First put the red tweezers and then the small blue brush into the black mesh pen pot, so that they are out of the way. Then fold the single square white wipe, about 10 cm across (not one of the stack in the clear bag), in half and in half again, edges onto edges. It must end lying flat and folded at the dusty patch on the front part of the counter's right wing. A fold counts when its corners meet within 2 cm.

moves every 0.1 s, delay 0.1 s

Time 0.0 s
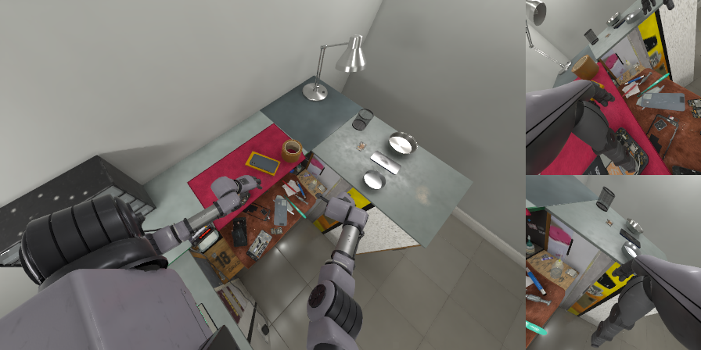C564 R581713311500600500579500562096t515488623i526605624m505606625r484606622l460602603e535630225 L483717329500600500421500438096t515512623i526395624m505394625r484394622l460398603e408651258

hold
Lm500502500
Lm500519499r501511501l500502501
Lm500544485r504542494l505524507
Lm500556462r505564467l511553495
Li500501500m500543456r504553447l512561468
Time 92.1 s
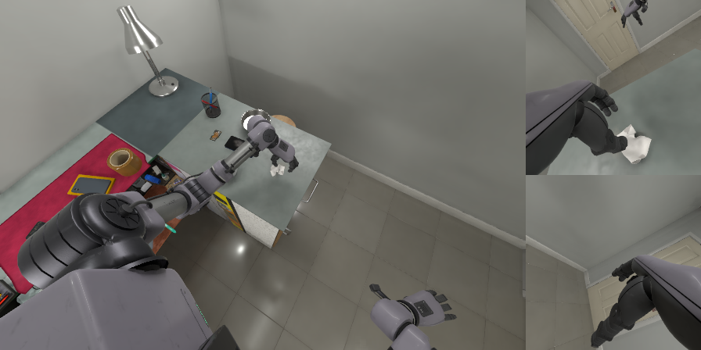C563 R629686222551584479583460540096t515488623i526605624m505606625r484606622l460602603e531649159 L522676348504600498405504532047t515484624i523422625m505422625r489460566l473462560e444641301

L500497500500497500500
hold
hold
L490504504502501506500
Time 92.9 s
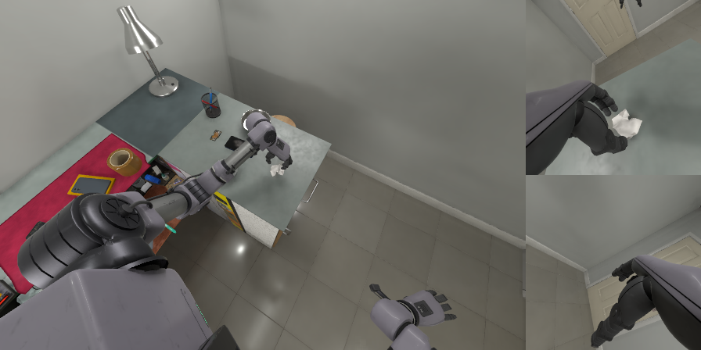C563 R629686222551583479583460540096t515488623i526605624m505606625r484606622l460602603e530649159 L514677351487599504405487529047t515484624i523422625m505422625r489460566l473462560e444641301

L493511503
L499509500501500502500
L502508499500500501500
L504506499
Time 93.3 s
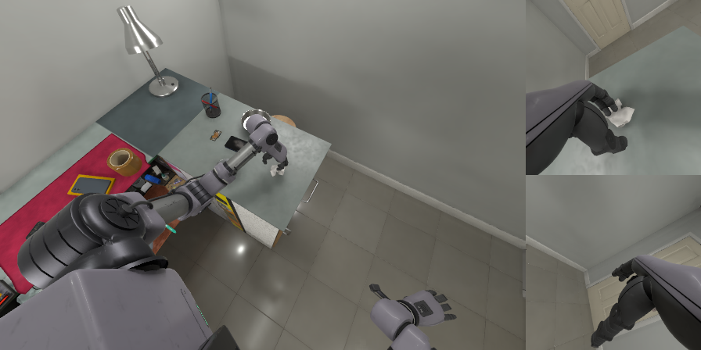C563 R629686222551584479583460540096t515488623i526605624m505606625r484606622l460602603e531649159 L511681352481598506406480529047t515484624i523422625m505422625r489460566l473462560e446642300

L503506500
L503506499
L503506499
hold
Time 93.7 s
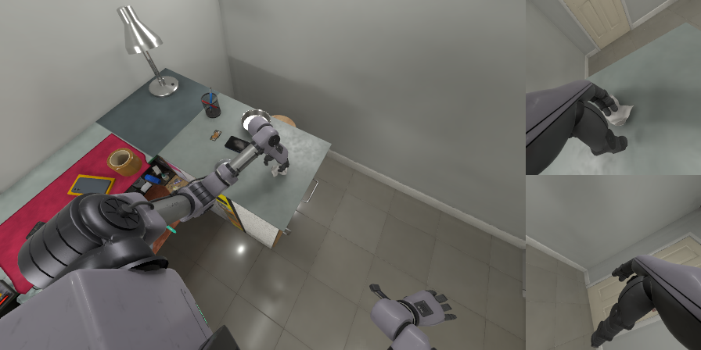C563 R629686222551583478583460540096t515488623i526605624m505606625r484606622l460602603e530649159 L512684352481598505406481529047t515484624i523422625m505422625r489460566l473462560e448642299

hold
hold
hold
L500496499
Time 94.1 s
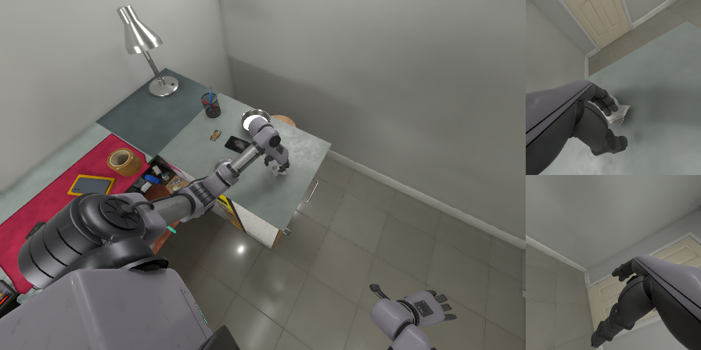C563 R629686222551583479583460540096t515488623i526605624m505606625r484606622l460602603e530649159 L513684352481598506406481529047t515484624i523422625m505422625r489460566l473462560e448642299

L500493499
L501491500500500499500
L502490499500500498500
L506487496498499493500
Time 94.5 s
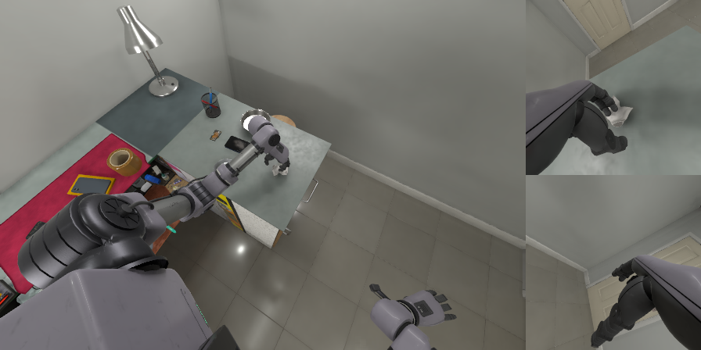C563 R629686222551583479583460540096t515488623i526605624m505606625r484606622l460602603e530649159 L513682352482598506406482529047t515484624i523422625m505422625r489460566l473462560e448642299

L510485494496498488500
L512484493496498486500
L512486493496499487500
L507492495497499492500
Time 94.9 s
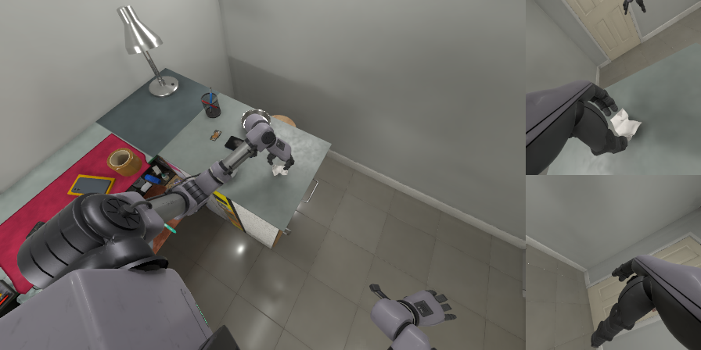C563 R629686222551584479583460540096t515488623i526605624m505606625r484606622l460602603e531649159 L518675349498600501404498527047t515484624i523422625m505422625r489460566l473462560e442641301

hold
L500500500500500499500
hold
L500500500500499500500t500498500i500501500m500501500
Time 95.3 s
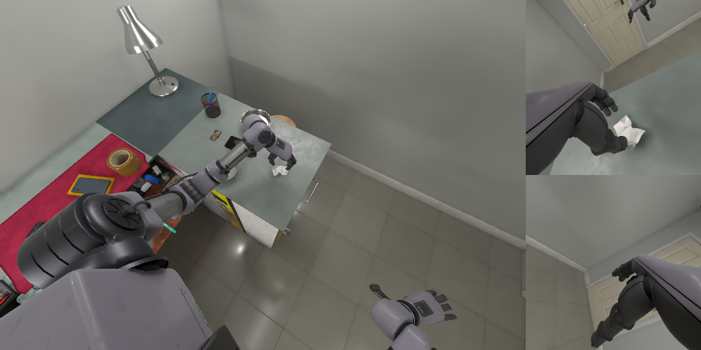C563 R629686222551583479583460540096t515488623i526605624m505606625r484606622l460602603e530649159 L519674348503600499404504527047t515484624i523422625m505422625r489460566l473462560e440641301

L501502500500494500500t500495500i500505500m500505500
L502503499500488499500i499508500m500508500
L502504498500486499500t500496500i500504500m500505500
L501504499500485499500t500496500i500504500m500505500
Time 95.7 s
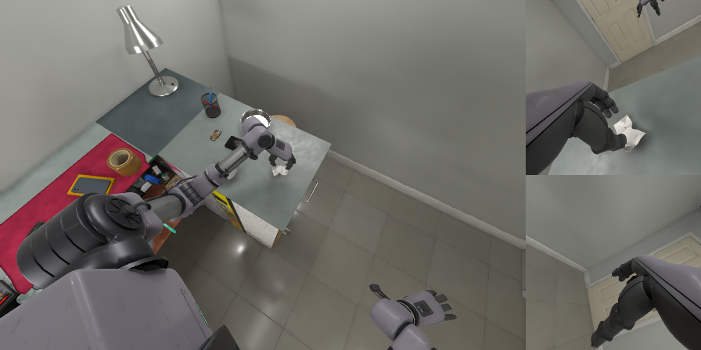C563 R629686222551583479583460540096t515488623i526605624m505606625r484606622l460602603e530649159 L520675348504600500401504516038t515480624i523428625m505427625r489460566l473462560e439642299

L502505500500485499500t500496500i500503500m500503500
L502505499500486499500t500496500m500503500
L501508499500490499500t500495499l500500499
L501511499t501485496i499507499m500507498r500500498l500500498
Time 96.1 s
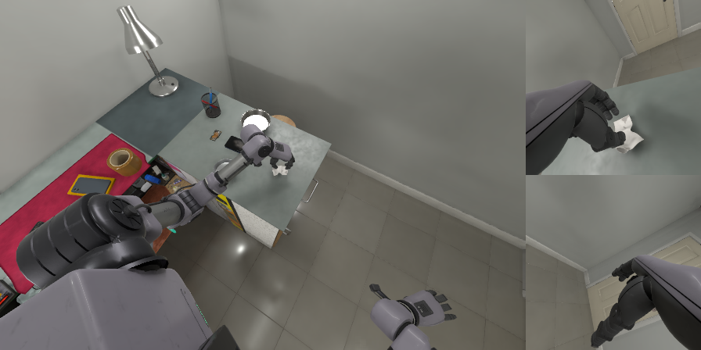C563 R629686222551583478583460540096t515488623i526605624m505606625r484606622l460602603e530649159 L520677348506600500400506495030t515476624i522431625m505431625r489460566l473462560e438645294

L500513500t500499500i500499500m500501500r500500501l500500499
L500513500501500500500t500492499i500504500m500504499r500500499l500500499
L500512500t499507502i500497501m500497501r500500501l500500501
L500510500
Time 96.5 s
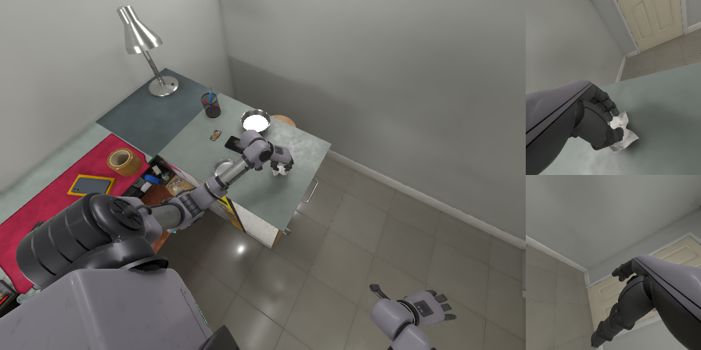C563 R629686222551583479583460540096t515488623i526605624m505606625r484606622l460602603e530649159 L520682348506600501400506493019t516468623i522434625m505435624r489460566l473462558e438646291

L500509500m500497501
L500509500
L500506500
Lt500501500
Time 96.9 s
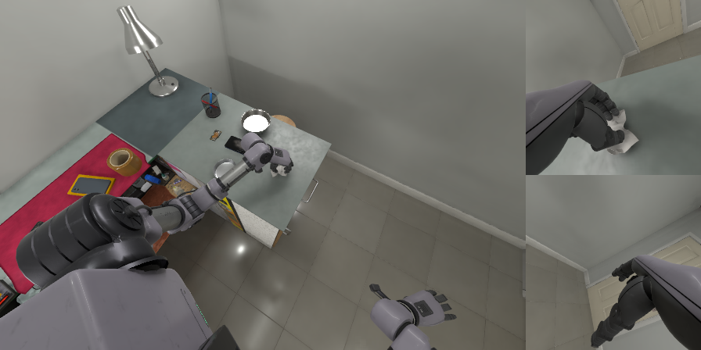C563 R629686222551583479583460540096t515488623i526605624m505606625r484606622l460602603e530649159 L521686348506600501400506493027t515474624i522432626m505432625r489460566l473462559e438647290

hold
hold
L500501500499499501500
L500502500499499503500
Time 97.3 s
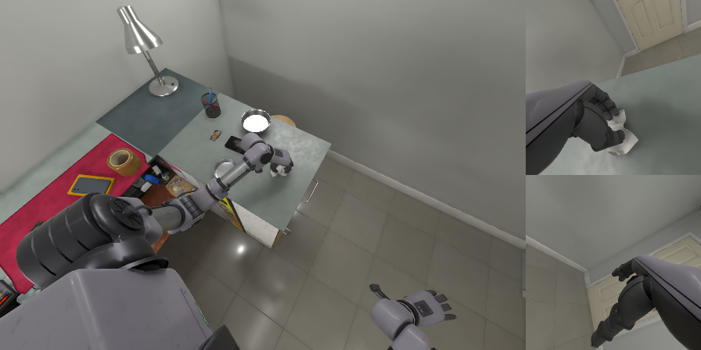C563 R629686222551583479583460540096t515488623i526605624m505606625r484606622l460602603e530649159 L521686348506600501400506493027t515474624i522432626m505432625r489460566l473462559e438647290

L500502500499499504500t500502501
L500502499
L500502499
hold
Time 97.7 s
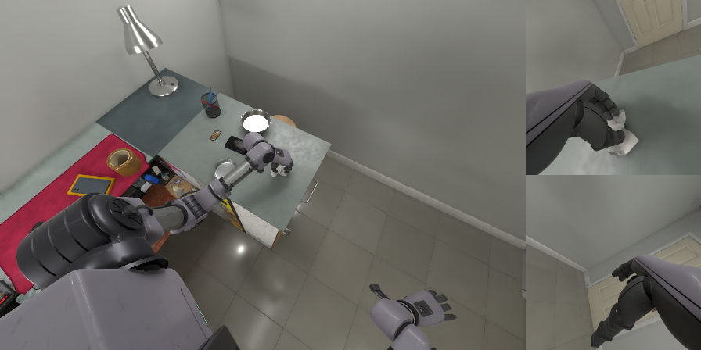C563 R629686222551583479583460540096t515488623i526605624m505606625r484606622l460602603e530649159 L521686348502600500400502492027t515474624i522432626m505432625r489460566l473462559e441647290

L499503499
Lt500503500
hold
hold
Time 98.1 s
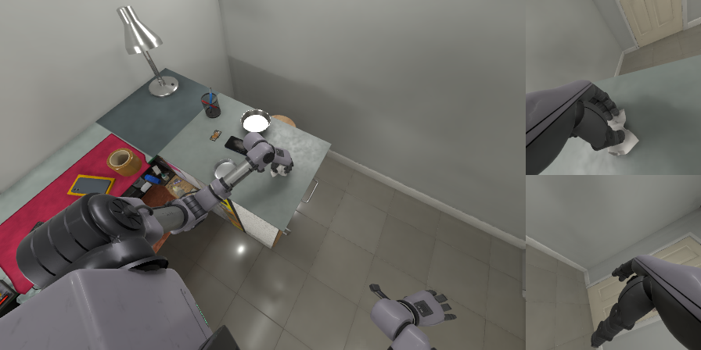C563 R629686222551583479583460540096t515488623i526605624m505606625r484606622l460602603e530649159 L521686348502600500400502492027t515474624i522432626m505432625r489460566l473462559e441647290

Lt500502500i500501500m500501500
Lt500497500i500505500m500504500
Lt500496500i499506500m500505500
Li499506500m500505500
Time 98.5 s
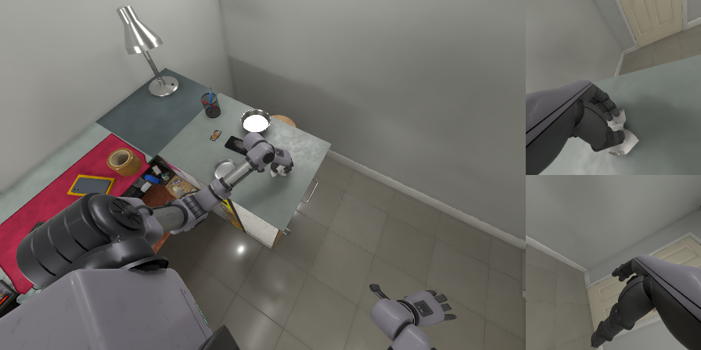C563 R629686222551583479583460540096t515488623i526605624m505606625r484606622l460602603e530649159 L521686348502600500400502492024t515473624i522434626m505434625r489460566l473462559e441647290

Lt500496500i499506500m500505500
L500503499t500497500i499506500m500505500
Lt500497500i499506500m500505500
Lt500497500i499506500m500505500
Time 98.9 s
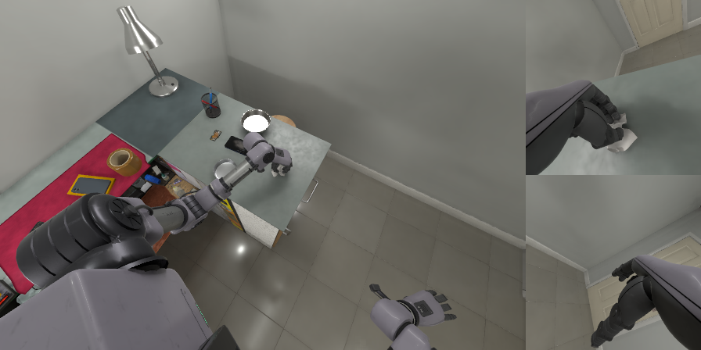C563 R629686222551583479583460540096t515488623i526605624m505606625r484606622l460602603e530649159 L521686348502600500400502492013t515469624i521442626m505441625r489460566l473462559e441647290

Lt500496500i499506500m500505500
Lt500496500i499506499m500505500
Lt500496500i499506499m500505500
Lt500495500m500505500
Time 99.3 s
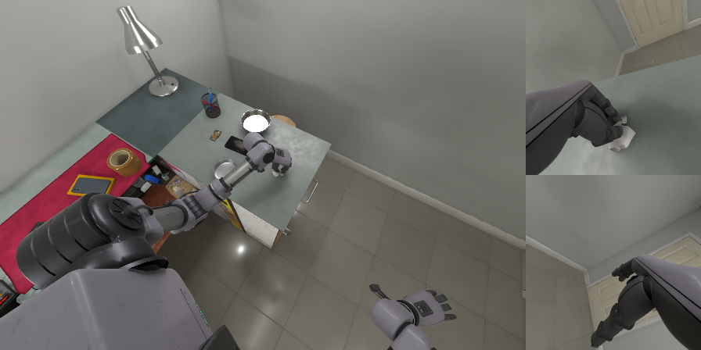C563 R629686222551583479583460540096t515488623i526605624m505606625r484606622l460602603e530649159 L521686348502600500400502492004t515466624i521449625m505446625r489460566l473462559e441647290

Lt500495500i500504499m500505500
Lt500499500m500506500
Lt501494498i500504498m500503498
Lt501488496i499507497m500505497r500500498l500500498
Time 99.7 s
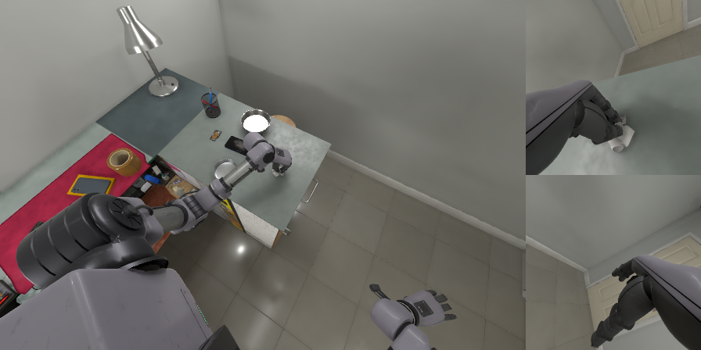C563 R629686222551583479583460540096t515488623i526605624m505606625r484606622l460602603e530649159 L521686348502600500400502492001t514467625i521450625m505451626r489460566l473462559e441647290

Lt502485496i499507497m500505497r500500497
Ll500500497
Lr500500497
Lm500505497r500500497l500500498
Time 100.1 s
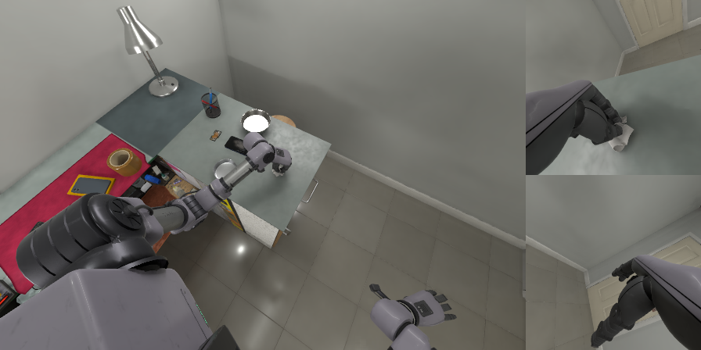C563 R629686222551583479583460540096t515488623i526605624m505606625r484606622l460602603e530649159 L521686348502600500400502492000t514465625i521450625m505450626r489460563l473462557e441647290

Ll500500498
L500500499r500500497l500500498
L499499499l500499498
L499497499r500499497l500499498
